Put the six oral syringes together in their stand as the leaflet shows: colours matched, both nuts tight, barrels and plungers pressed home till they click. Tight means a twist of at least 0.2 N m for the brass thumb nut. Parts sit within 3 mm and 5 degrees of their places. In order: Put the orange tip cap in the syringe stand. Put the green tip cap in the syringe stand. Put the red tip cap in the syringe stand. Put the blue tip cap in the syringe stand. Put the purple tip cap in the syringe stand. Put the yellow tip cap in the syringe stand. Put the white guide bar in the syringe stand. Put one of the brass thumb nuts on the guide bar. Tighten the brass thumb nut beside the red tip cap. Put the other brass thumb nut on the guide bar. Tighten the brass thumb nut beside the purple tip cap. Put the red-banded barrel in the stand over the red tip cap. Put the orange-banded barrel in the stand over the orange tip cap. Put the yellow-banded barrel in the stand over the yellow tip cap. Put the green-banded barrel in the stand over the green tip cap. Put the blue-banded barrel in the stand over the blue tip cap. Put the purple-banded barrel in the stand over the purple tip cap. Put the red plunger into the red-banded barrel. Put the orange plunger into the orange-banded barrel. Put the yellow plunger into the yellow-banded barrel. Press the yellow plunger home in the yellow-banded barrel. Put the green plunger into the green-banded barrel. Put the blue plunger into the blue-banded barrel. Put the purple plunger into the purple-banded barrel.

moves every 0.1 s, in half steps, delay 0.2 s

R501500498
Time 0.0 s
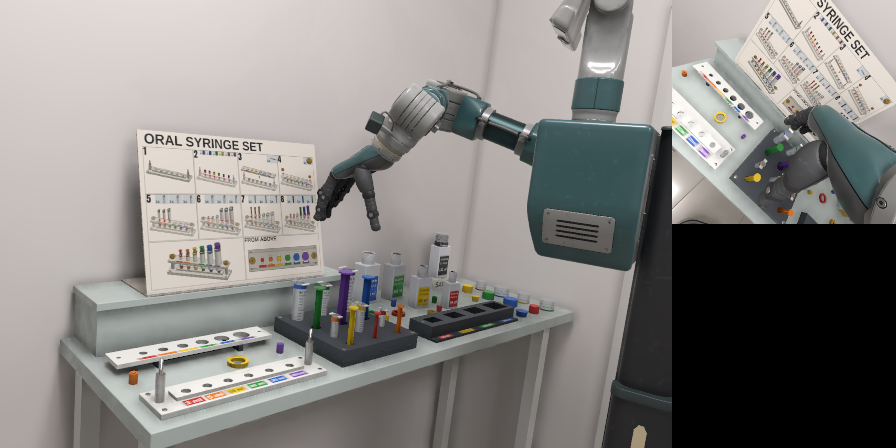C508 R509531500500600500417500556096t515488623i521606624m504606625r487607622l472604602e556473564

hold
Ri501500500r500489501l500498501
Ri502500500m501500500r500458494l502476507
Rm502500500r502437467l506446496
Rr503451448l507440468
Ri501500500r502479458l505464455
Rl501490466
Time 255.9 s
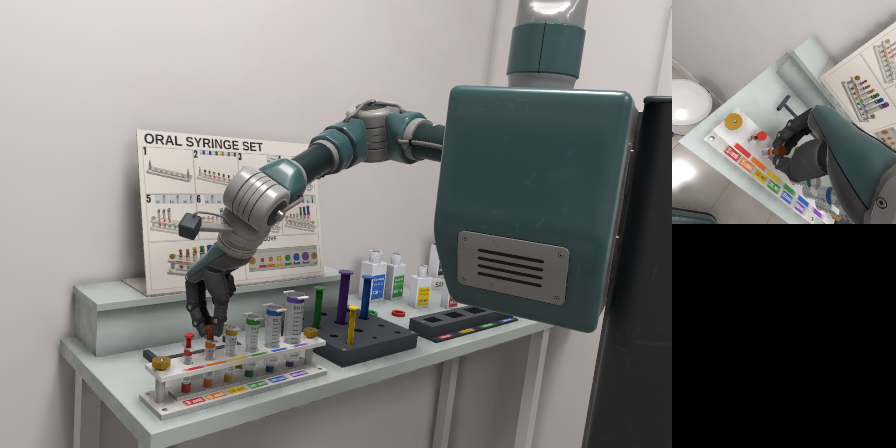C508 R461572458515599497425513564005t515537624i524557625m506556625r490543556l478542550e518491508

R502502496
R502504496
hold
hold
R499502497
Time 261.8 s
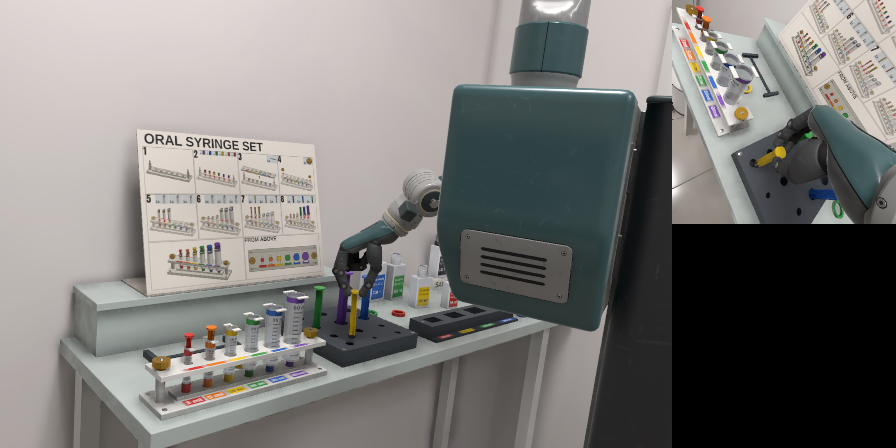C508 R517560508500600500403500523011t515533624i524559626m506560625r490540563l479539556e622501515

R470406472t501510497m500497498r500500497l500500498
R446422452m500496498l500500498
R430444437i498493497r500501497l500500498
R420464429l500501498
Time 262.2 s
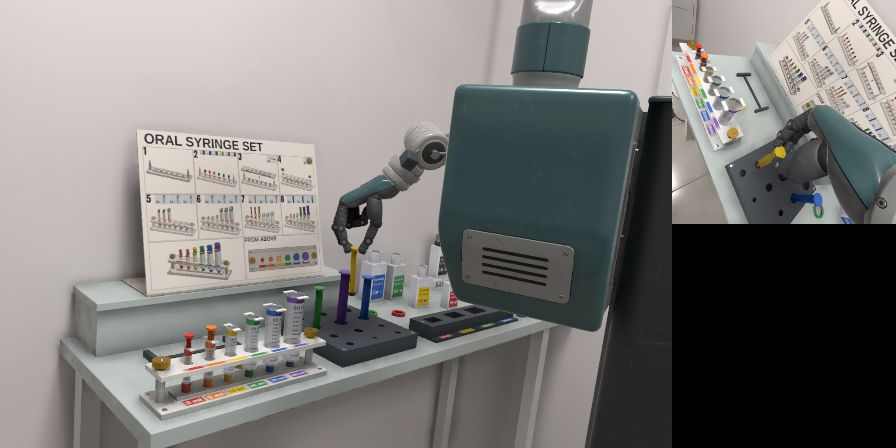C508 R509539501500600500403500523011t514534624i524559626m507559624r490540559l479540553e615497519

R416480424e377444537
R414488423e372440526
R417492423t502510497m500497499r499501499l500501499
R417498423
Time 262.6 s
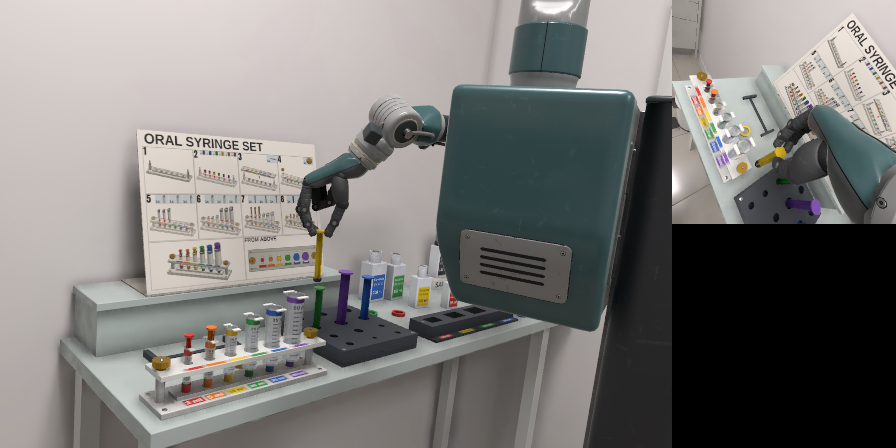C508 R491535486500600500403500523011t514533624i524558625m507559624r490541557l478541552e587485527

R418508425
R419518428r500502499
R430534437e392498480
R445548447e413510480
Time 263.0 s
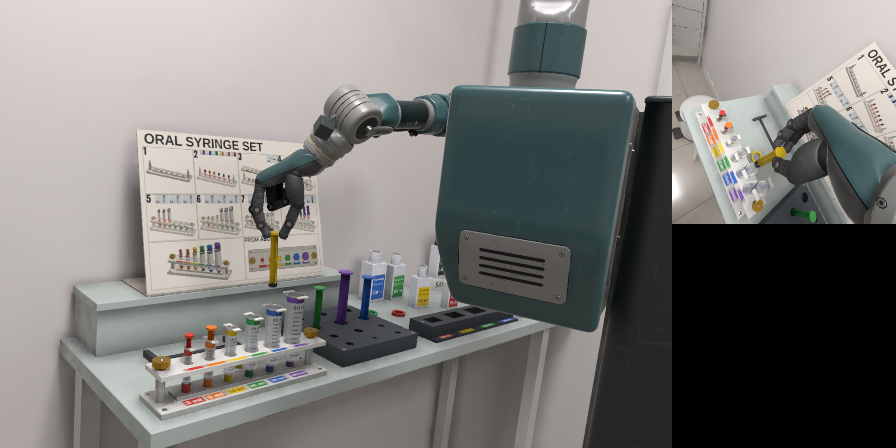C508 R476537472500600500403500523011t515533624i524558625m507559625r490542556l478542551e558479526

R468550467e448518490
R488540484
R498520495
hold
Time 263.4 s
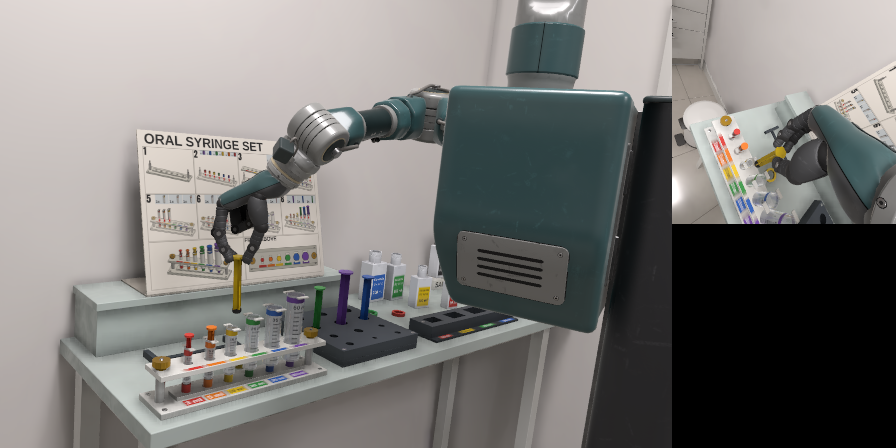C508 R468547465500600500403500523011t515533624i524558625m507559625r490543556l478542551e545481522

hold
hold
R501502498497500501500
R502502496496500503500
R504502497495500504500
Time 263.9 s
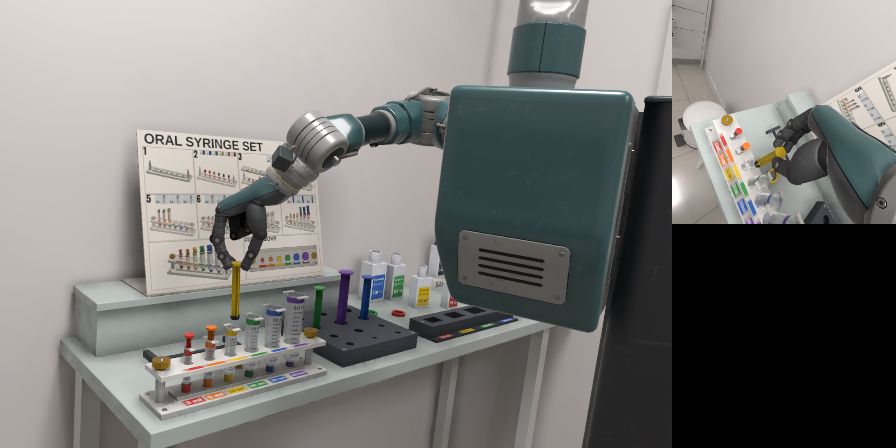C508 R468547465499600499403500523011t515533624i524558625m507559625r490543556l478542551e545482523

R502502496495500504500
R502504496495500504500
R502504496496500503500
hold
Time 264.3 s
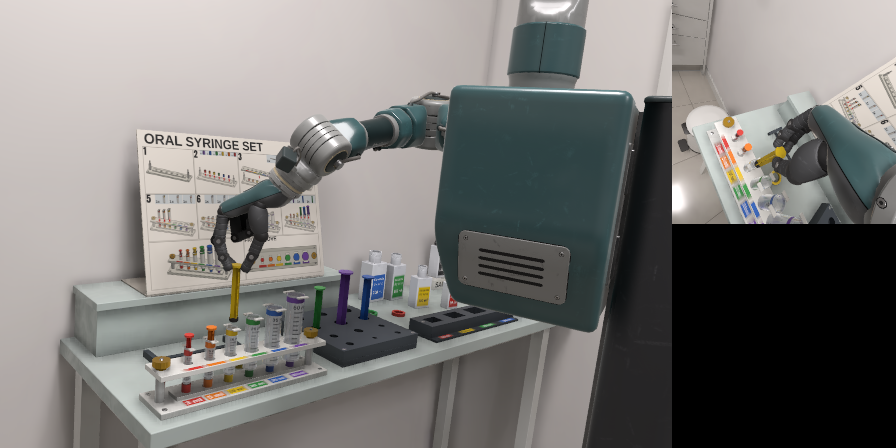C508 R468548465497600496403498523011t515533624i524558625m507559625r490543556l478542551e547484524

R501502498
R499504497
R500508496
R502508496
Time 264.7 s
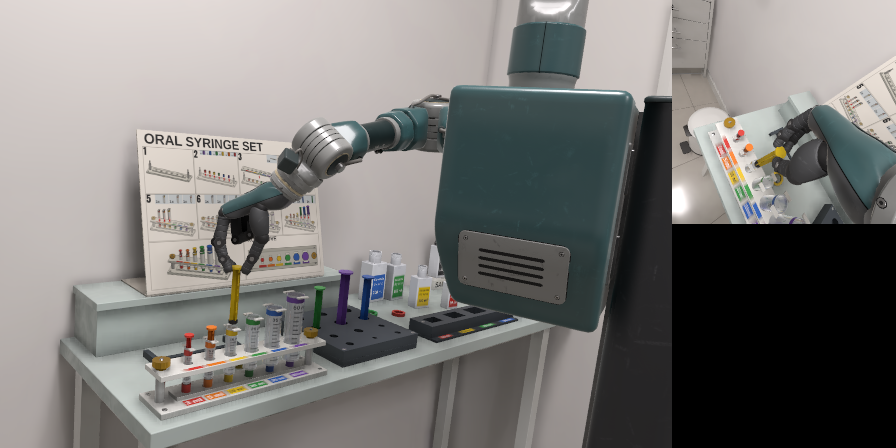C508 R468549465496600495403497523011t515533624i524558625m507559625r490543556l478542551e547485524

R502508496
R501508498t503510497i499492497m499497499
R500508496
hold
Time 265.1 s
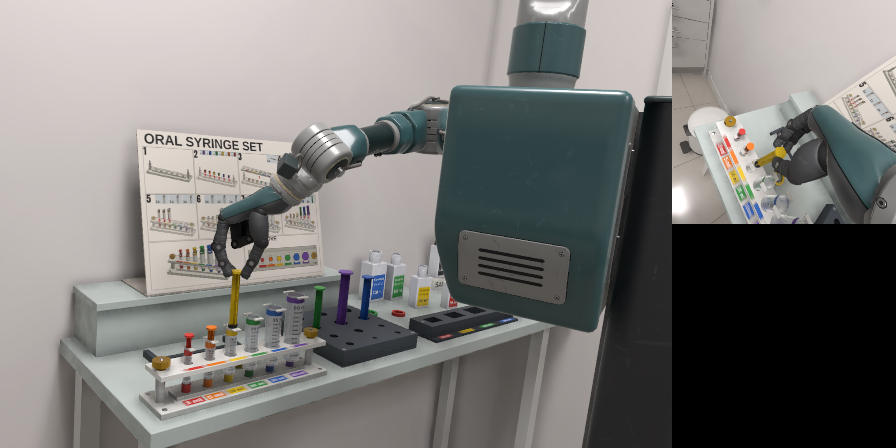C508 R468551465496600495403498523011t515533624i524558625m506559625r490543556l478542551e547486524

hold
hold
R501516498
R501534498
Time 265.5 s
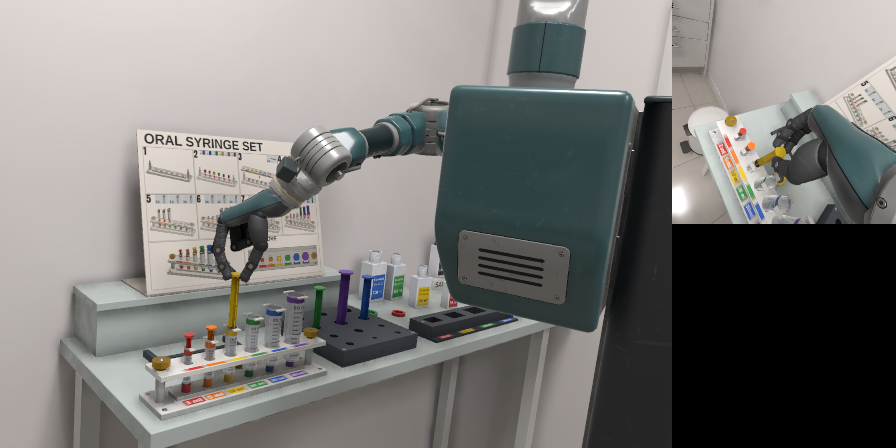C508 R468551465496600495403497523010t515533624i525558625m506559625r490543556l478542551e547486524

R501550498
R501552498
R502552496
R502544496
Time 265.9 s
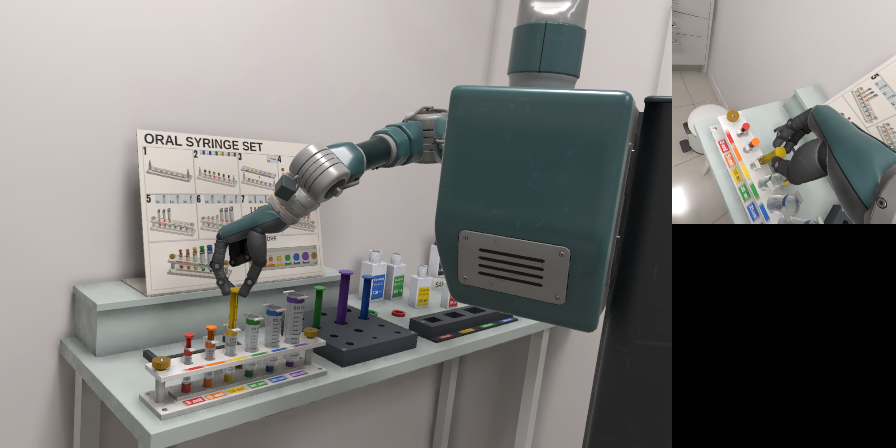C508 R468562465496600495403498523010t515533624i525558625m506559625r490543556l478542551e546492524

R500530496
R499518497
R502512496
R502510496
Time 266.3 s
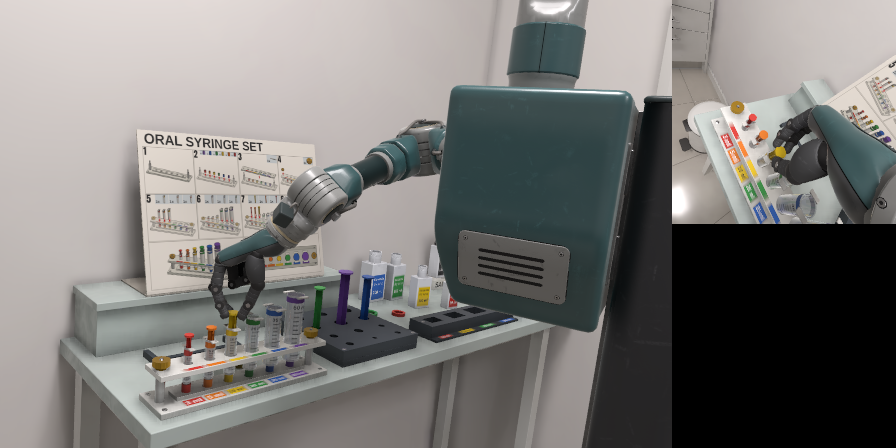C508 R468568465496600495403497523010t515533624i525558625m506559625r490543556l478542551e545497524

hold
Rt501507499i498494498m500497499
R499500497t500503500i498496500m500499500
Ri499496499r500499501l500499501
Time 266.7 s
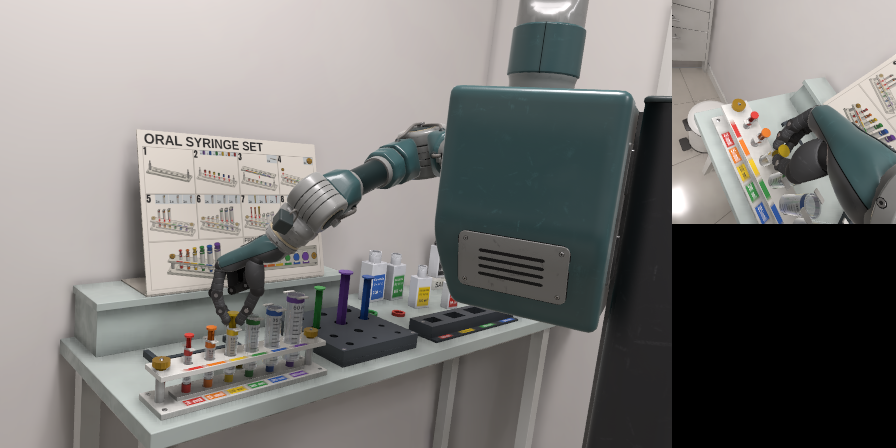C508 R468569465496600495403497523006t516536624i524555625m506557624r490543556l478542551e545497524

hold
R502500496i499497499
R502502496
hold
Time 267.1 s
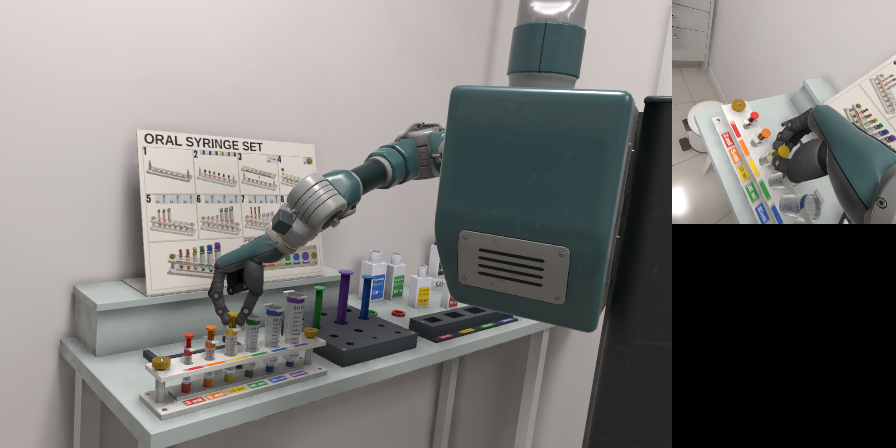C508 R468569464496600495403497523007t515535624i524555625m506558625r490542557l478541552e544498524

hold
R501500498
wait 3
Rt500502499i500498499
Rt499500500i500499500m500499500
Rt500499500i500501500m500501500
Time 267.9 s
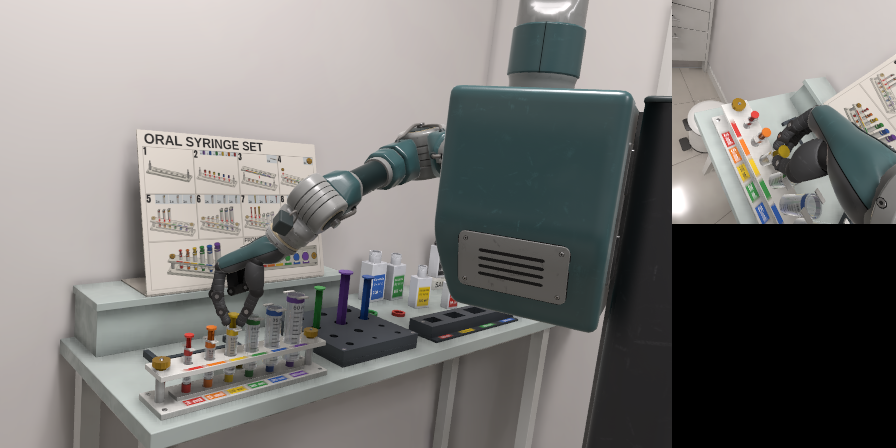C508 R468569465496600495403497523007t515535624i523556625m506558625r490542557l478541552e545498524

Rt500498500i500502500m500502500
Rt501498500i500503500m500503500
Rt500497500i500503500m500504500
Rt500495500i500508500m500506500r500499502l500500502
